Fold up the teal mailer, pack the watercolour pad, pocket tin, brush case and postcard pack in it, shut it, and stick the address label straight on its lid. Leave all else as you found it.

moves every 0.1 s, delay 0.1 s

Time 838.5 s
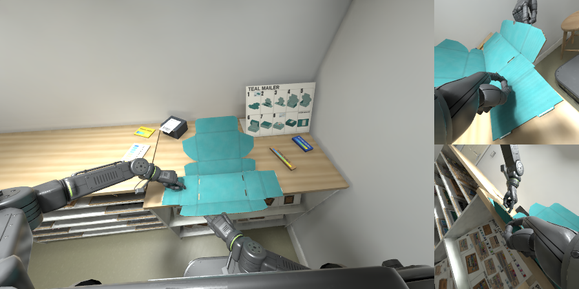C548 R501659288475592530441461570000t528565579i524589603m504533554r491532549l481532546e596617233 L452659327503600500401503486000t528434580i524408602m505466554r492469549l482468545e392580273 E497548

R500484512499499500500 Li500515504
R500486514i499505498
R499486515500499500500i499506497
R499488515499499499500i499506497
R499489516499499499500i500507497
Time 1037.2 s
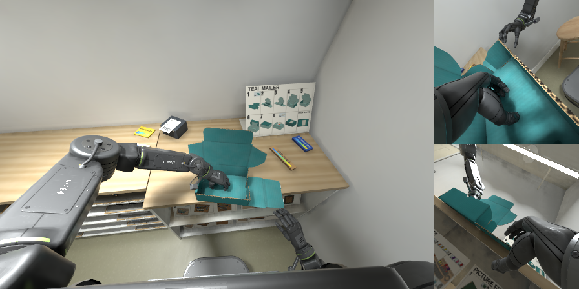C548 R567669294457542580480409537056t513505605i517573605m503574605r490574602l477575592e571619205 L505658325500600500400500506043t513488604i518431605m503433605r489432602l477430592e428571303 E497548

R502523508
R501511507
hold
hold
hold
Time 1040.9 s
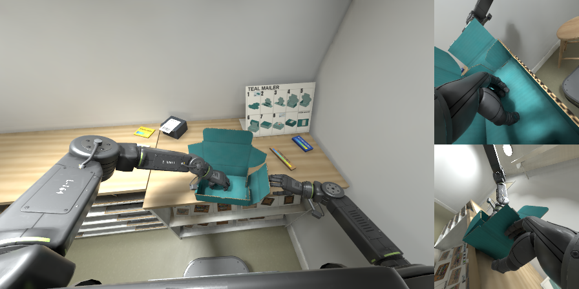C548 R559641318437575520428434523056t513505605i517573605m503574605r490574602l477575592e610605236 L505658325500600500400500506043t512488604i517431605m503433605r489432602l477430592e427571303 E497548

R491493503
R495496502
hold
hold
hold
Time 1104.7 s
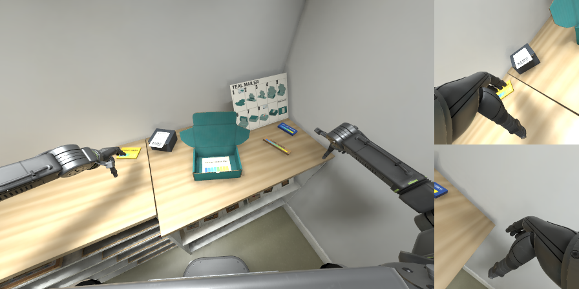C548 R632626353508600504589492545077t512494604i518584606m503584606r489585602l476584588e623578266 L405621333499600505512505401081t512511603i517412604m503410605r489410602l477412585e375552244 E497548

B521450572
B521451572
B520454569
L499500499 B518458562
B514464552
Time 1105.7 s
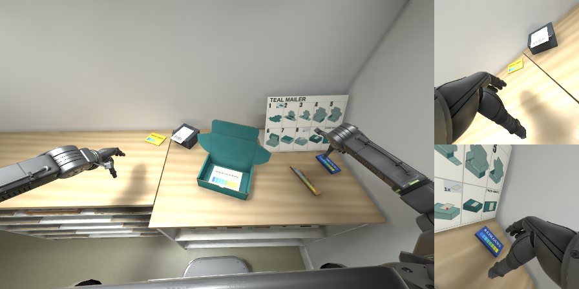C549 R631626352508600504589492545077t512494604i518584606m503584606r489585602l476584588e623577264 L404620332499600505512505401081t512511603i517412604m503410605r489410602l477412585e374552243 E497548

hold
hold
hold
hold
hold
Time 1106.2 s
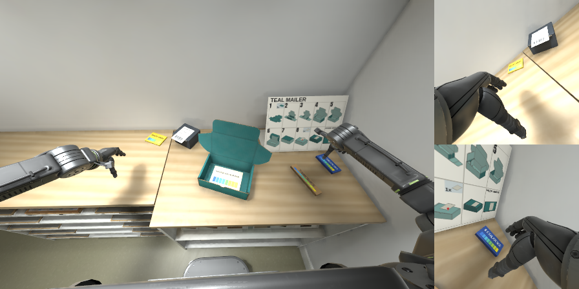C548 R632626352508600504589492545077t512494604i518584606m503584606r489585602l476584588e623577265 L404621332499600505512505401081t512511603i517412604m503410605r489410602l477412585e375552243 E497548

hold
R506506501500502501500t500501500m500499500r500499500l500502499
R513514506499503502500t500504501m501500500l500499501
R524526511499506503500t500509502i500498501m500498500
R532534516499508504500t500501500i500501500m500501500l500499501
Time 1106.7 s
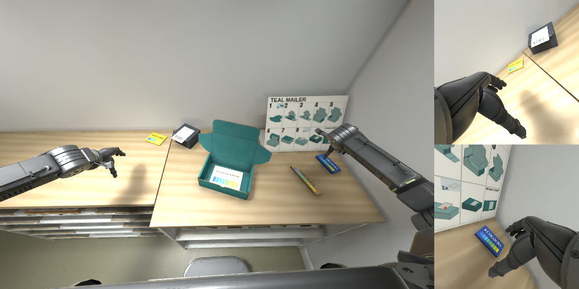C548 R635629354506600503590494543073t513498605i518584606m504584606r489584602l476584588e622579267 L404621333499600505512505401081t512511603i517412604m503410605r489410602l477412585e375552244 E497548

R537539518499509504500t500504501i500499501m500499500l500499500
R539541518499510504500t500509501i500496501m500497500
R534540514499508503500t501516501i500492502m500495500
R526540511499506502500
R518539507t500507500i500496501m500498500
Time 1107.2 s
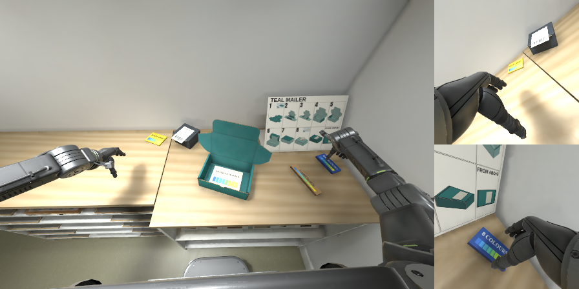C548 R649645361499600500595501532054t513512607i518577608m503579606r489584602l477581589e610585280 L404621332499600505512505401081t512511603i517412604m503410605r489410602l477412585e375552243 E497548

R512536504500502499500t499484498i500506498m500504500
R506529501t499482498i500508498
R502520499i500506498
R500513498i500504498
R500509497i500503498
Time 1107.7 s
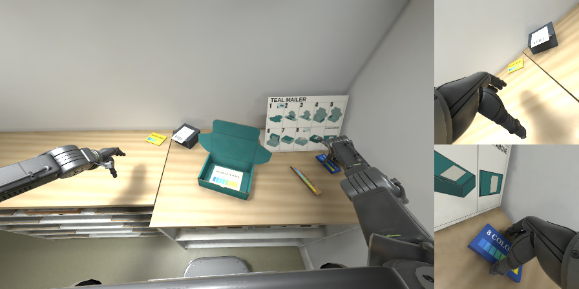C549 R652657362500600500595500530072t512496605i518579607m503583606r489584602l477581589e600586290 L404621332499600505512505401081t512511603i517412604m503410605r489410602l477412585e375552243 E497548

hold
R499502498
Ri500504498
Ri500505498
Ri501506497m500499500
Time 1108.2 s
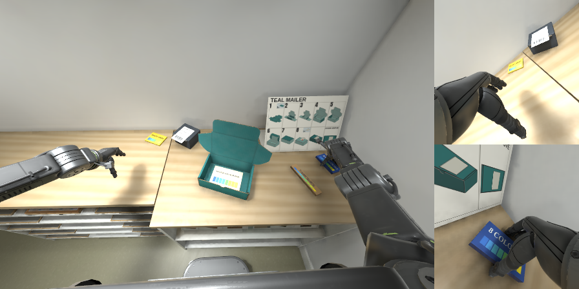C548 R652658362500600500595500530073t512496605i517580607m503584605r489584602l477581589e598586292 L404621332499600505512505401081t512511603i517412604m503410605r489410602l477412585e375552243 E497548

Ri501506496
Rt500504500i500503498m500495500r500496500l500495502
Ri500500499
Rt500504500i500494500r500496500l500495502
Rt500504500i500493501m500495500r500496500l500495501
Rt500504500m500495500r500496500l500496500
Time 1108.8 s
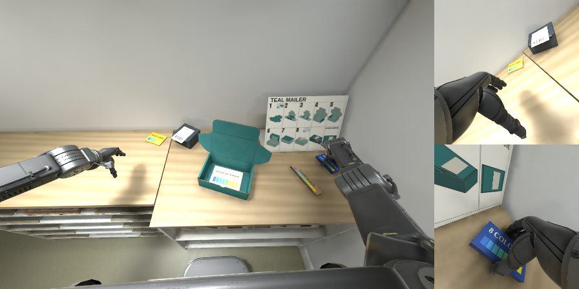C548 R652658362500600500595500530068t512500605i518580605m503581605r489580602l477575592e598586292 L404621332499600505512505401081t512511603i517412604m503410605r489410602l477412585e375552243 E497548

Rt500504500i500494500m500495500r500496500l500497500
Rt500504500m500495500r500496500l499500499
Rt500504500i500496500m500495500r500495500l499502499
Rt500504500i500495500m500495500r500495500l499502498
Rt500504500i500495500m500495500r500495500
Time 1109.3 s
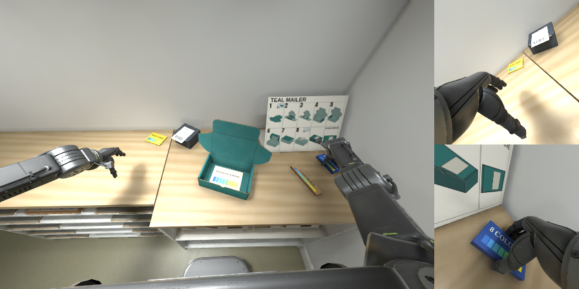C548 R652658362500600500595500530056t513505605i518573605m503574605r489572602l477569593e598586292 L404621332499600505512505401081t512511603i517412604m503410605r489410602l477412585e375552243 E497548

Rt500504500m500495500r500495500l500506498
R500498498t500499500i500501500m500495500r500500499
R499497498i500501500m500495500r500501500
R499495498t500501500i500499500m501500500r501500500l500500501
R498491498t500510500i500495500m501500500r500499500
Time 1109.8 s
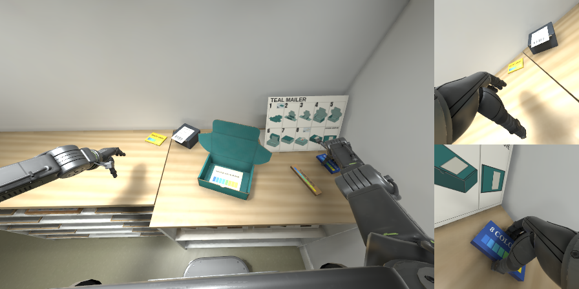C549 R652658362500600500595500530055t513503605i518572605m503570605r489571602l477575591e599586291 L404621332499600505512505401081t512511603i517412604m503410605r489410602l477412585e375552243 E497548

R498488497t501518499i500491500m500499500r500498500
R496485496t501521498i500490499m500495499r500498500
R494482495t501518498r500497500
R493480494t500518498i500488499m500493499
R494481494
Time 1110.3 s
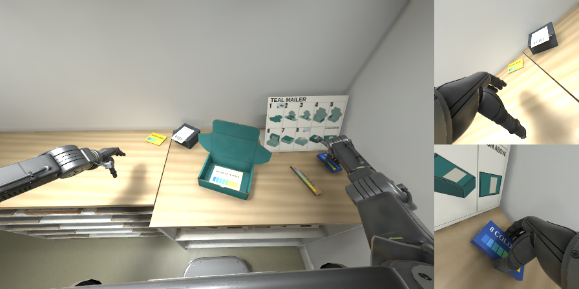C549 R651653361500600500595500530051t513507605i518570605m504571605r490570602l477574592e606587284 L404621332499600505512505401081t512511603i517412604m503410605r489410602l477412585e375552243 E497548

R495485495
R496491496
R498495498
hold
hold
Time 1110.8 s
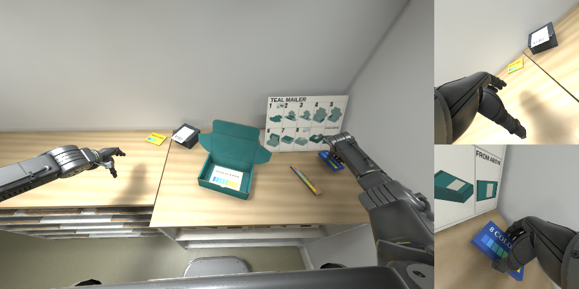C548 R649649360500600500595500530051t513506605i518570605m503570605r489570602l477574592e609587281 L404621332499600505512505401081t512511603i517412604m503410605r489410602l477412585e375552243 E497548

hold
hold
R500498499
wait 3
R492497495500498500500
R484494491501495500500
R474490485501491499500e523497470
R465487480501487499500
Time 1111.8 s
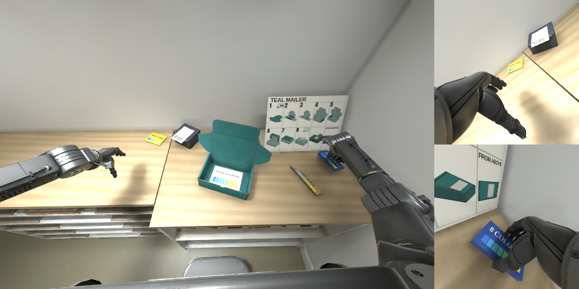C549 R646647358501600501594499534051t513506605i518570605m503570605r489570602l477574592e613587275 L404621332499600505512505401081t512511603i517412604m503410605r489410602l477412585e375552243 E497548

R458486477501485500500
R455486476500484500500
R453486476500484500500
R453486476500484500500
R454486477500484500500
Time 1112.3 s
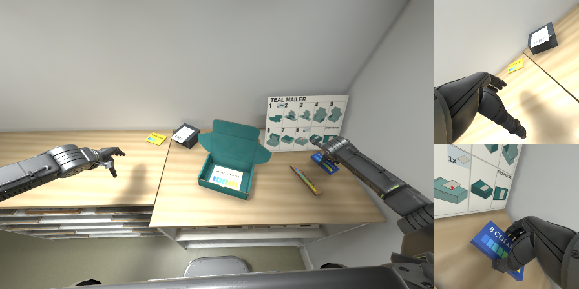C548 R630642351502600502586497552051t513506605i518570605m503570605r489570602l477574592e622582263 L404620333499600505512505401081t512511603i517412604m503410605r489410602l477412585e375552244 E497548

R455486477500484500500
R455487477500484500500
R454487477501484500500
R454487477501484499500
R455487477500485499500
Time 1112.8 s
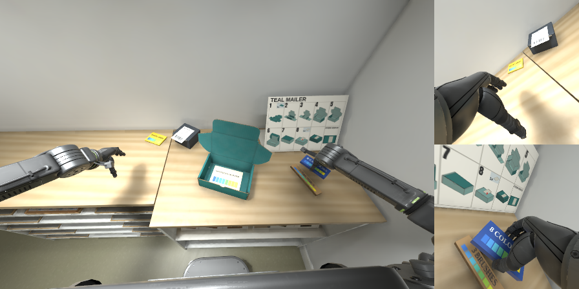C548 R612637342503600504572495569051t513506605i518570605m503570605r489570602l477574592e626576256 L404620333499600505512505401081t512511603i517412604m503410605r489410602l477412585e375552244 E497548

R456487477500485499500
R456487478500484500500
R455487479501484500500
R454488479500485500500e500498501
R451491483500487500500
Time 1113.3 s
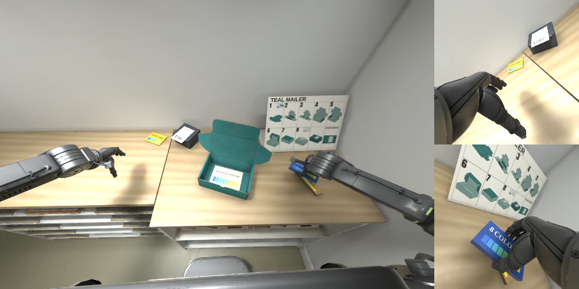C548 R594632334504600506556493583051t513506605i518570605m503570605r489570602l477574592e628574254 L404620333499600505512505401081t512511603i517412604m503410605r489410602l477412585e375552244 E497548

R449495488500489500500r501497500e492508517
R452498491500492501500e493496529
R458498493500494501500e494478539
R464498493499495501500e494465544
R465497492499495501500e489457549
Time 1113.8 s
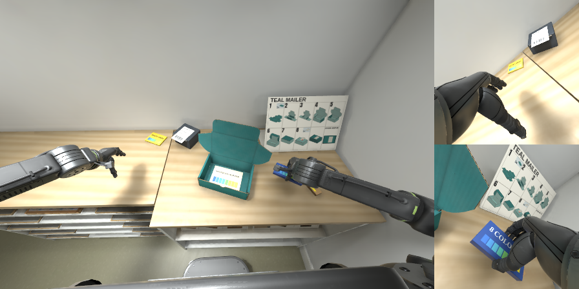C548 R574630329502600506544493590051t513506605i518570605m503570605r490570602l477574592e625571265 L404621333499600505512505401081t512511603i517412604m503410605r489410602l477412585e375552244 E497548

R464497491499495500500e482453555
R462497490499495500500e473452559
R460497490499494499500e464452561
R457497491499494499500e455455560 Le500501499
R455498491499493499500e446460557
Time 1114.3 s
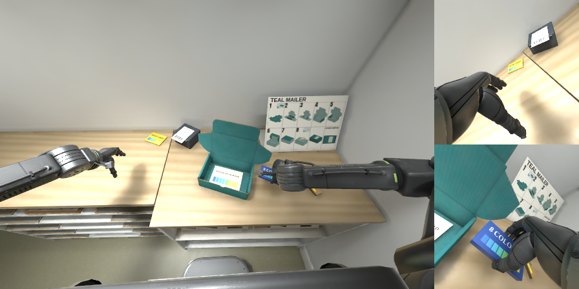C548 R559630326501600506537494593051t513506605i518570605m503570605r490570602l477574592e614553288 L404620333499600505512505401081t512511603i517412604m503410605r489410602l477412585e375552244 E497548

R453498491499493499500e443467551
R453498491499493500500e441472544
R453500496499495500500e441482537
R454504504500497500500e442490532
R454507513501500500500
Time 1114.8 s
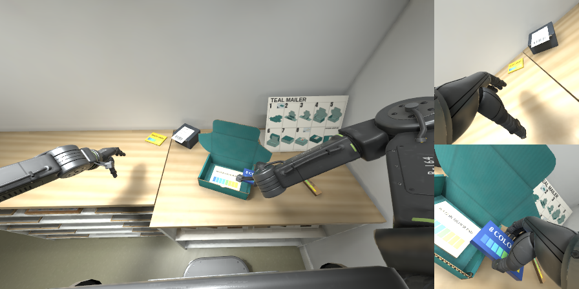C548 R540630324501600505529495596051t513506605i518570605m503570605r490570602l477574592e591544306 L404621332499600505512505401081t512511603i517412604m503410605r489410602l477412585e375552243 E497548

R455509518501501500500e446503522
R459509518501502500500e447501517
R466507514e454498512
R476504509501501500500
R487501504
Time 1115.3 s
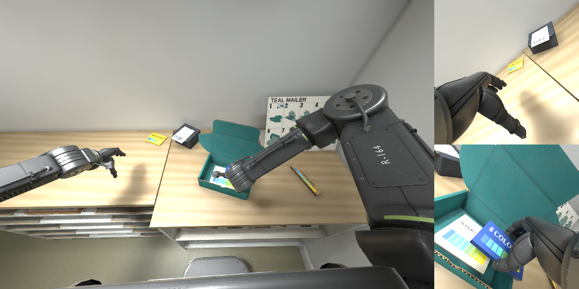C549 R523633330502600506531493595051t513506605i518570605m503570605r490570602l477574592e572543312 L405620332499600505512505401081t512511603i517412604m503410605r489410602l477412585e376552243 E497548

hold
hold
hold
hold
hold
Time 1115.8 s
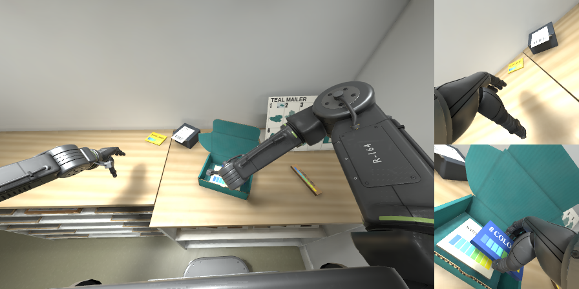C548 R521633331502600507531493595051t513506605i518570605m503570605r490570602l477574592e571544313 L405620332499600505512505401081t512511603i517412604m503410605r489410602l477412585e376552243 E497548

hold
hold
R502500500
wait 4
R502504499
R502510499498500501500
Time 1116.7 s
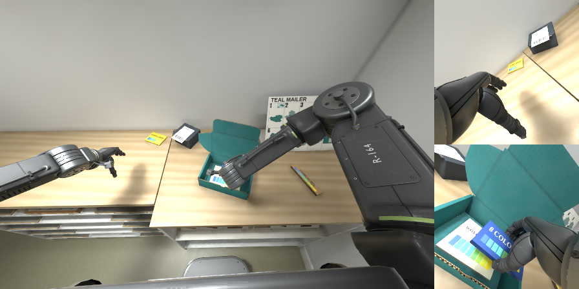C548 R521634331502600507531493595051t513506605i518570605m503570605r490570602l477574592e571544313 L405620332499600505512505401081t512511603i517412604m503410605r489410602l477412585e376552243 E497548

R502519499497500501500
R502525499496499502500e498516501
R502527499
R501527498498499501500
R501525498
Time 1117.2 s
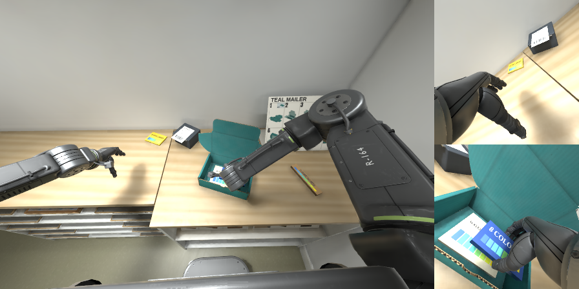C549 R521642331501600503530497595051t513506605i518570605m503570605r490570602l477574592e570550313 L405620332499600505512505401081t512511603i517412604m503410605r489410602l477412585e376552243 E497548

R501524498
R501522498e493517500
R501520499
R501515500
R501511500
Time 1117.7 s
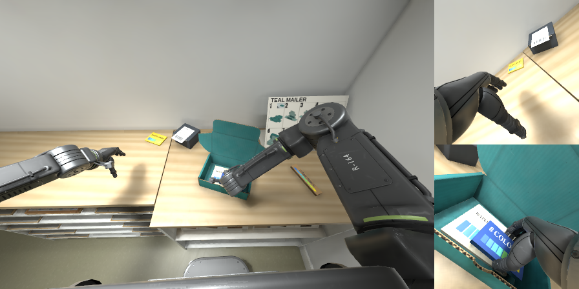C548 R521653331500600502530498595051t513506605i518570605m503570605r490570602l477574592e568558313 L405621332499600505512505401081t512511603i517412604m503410605r489410602l477412585e376552243 E497548

R502506500
R502504499
hold
hold
hold
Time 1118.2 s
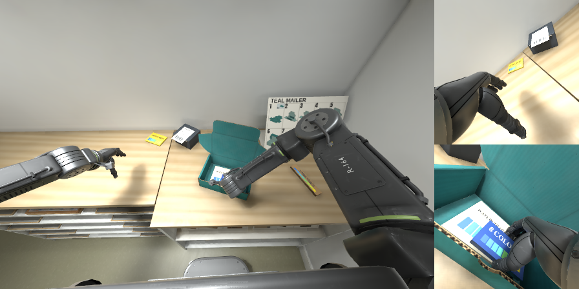C548 R521655331500600502530498595051t513506605i518570605m503570605r490570602l477574592e568559314 L405621332499600505512505401081t512511603i517412604m503410605r489410602l477412585e376552244 E497548

R501501500t500510500i499495500m500497500r500499500
R502500500t500501500i500500501m500499500r500500501
Rt500499500i500501500m500501500r500501500l500501500
Rt500499500i500502500m500502500r500502500l500502499
Rt500499500i500502499m500503500r500503499l500503499
Rt500498500i500503500m500503500r500503500l500503499
Rt500495500i500506500m500506500r500507500l500506498
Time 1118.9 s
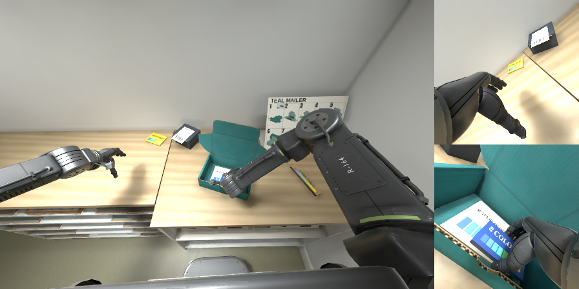C548 R522655331500600502530498595056t513504604i518572605m503572605r490572602l477575592e568559313 L405621332499600505512505401081t512511603i517412604m503410605r489410602l477412585e376552243 E497548

Rl500504499
Rt500498500m500504500
Rr499501500
R500498499
R500495499
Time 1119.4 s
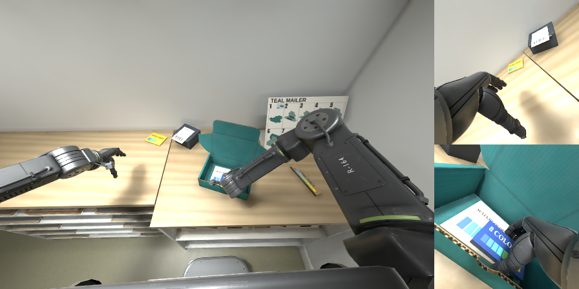C548 R522655331500600502530498595065t513500604i518578606m503578605r489578603l477579590e568559313 L405621332499600505512505401081t512511603i517412604m503410605r489410602l477412585e376552243 E497548

R500490499
R501486499
R502478501e504481501
R503466503
R505457503
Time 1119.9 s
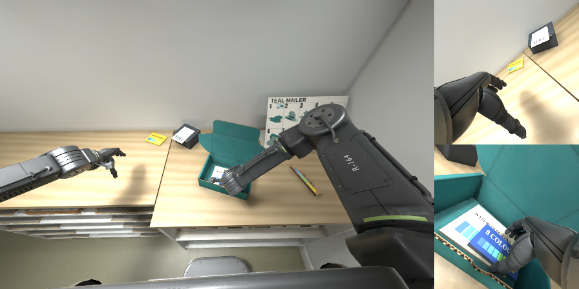C549 R522646332500600502530498595065t513500604i518578605m503578605r489578603l477579590e570553313 L405621332499600505512505401081t512511603i517412604m503410605r489410602l477412585e376552243 E497548

R508453501e515464496
R519461495500501500500
R534474488
R538486486501502500500
R528494489e522492492
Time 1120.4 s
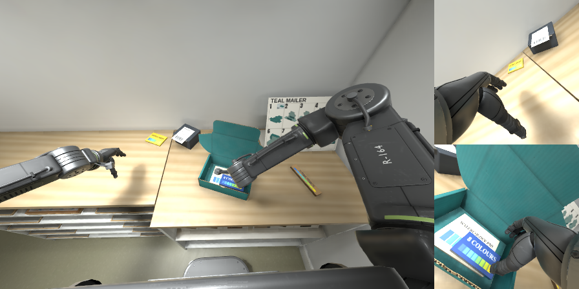C548 R531634330500600503531497595065t513500604i518578605m503578605r489578603l477579590e580543311 L405621332499600505512505401081t512511603i517412604m503410605r489410602l477412585e376552244 E497548

hold
hold
hold
hold
R520498491t500503500i500498500m500497500r500498500l500496502
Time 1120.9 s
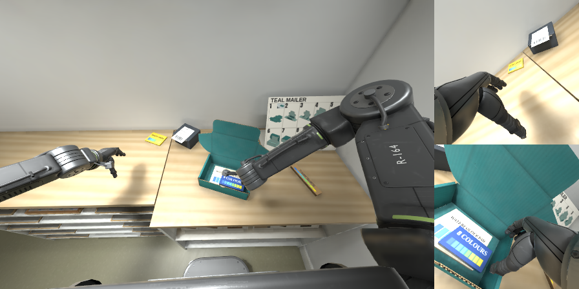C548 R533633329500600503532497595065t513500604i518578605m503578605r489578603l477579590e583541309 L405621332499600505512505401081t512511603i517412604m503410605r489410602l477412585e376552243 E497548

R539496484501501499500t500505500i500496500m500495500r500496500
R553496478t500505500i500496500e545493477
R557496476501502499500i500499500m500499500r500497500e552498470
R557497479501504500500t500509500i500496500m500498500e559507461
R556499485501506500500t500502500i500499500m500499500e563516453
